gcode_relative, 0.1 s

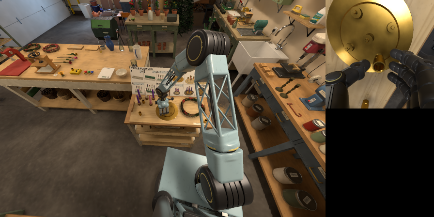R 575 358 83, 0 0 -100, -88 -47 0, 41, tips 0 -33 176, 30 30 178, 0 31 178, -30 30 178. Camera 10 221 965, 55 13 -83, 23 -97 0

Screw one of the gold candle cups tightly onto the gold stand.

G91 G1 X0.2 Y0.4 Z-0.3 A0.0 B0.0 C0.0 S30.3
M100 (thumb) 0.0 4.0 0.0
M100 (index) 0.0 -4.0 0.0
M100 (middle) 0.0 -4.0 0.0
M100 (ring) 0.0 -3.0 0.0
